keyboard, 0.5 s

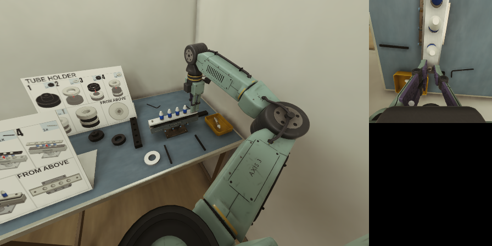R 45 372 520, 0 100 0, -48 0 88, 15. Base. Head -16 43. Camera 494, 0 68 73, 100 0 0

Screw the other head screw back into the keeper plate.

> a1 s1 q51
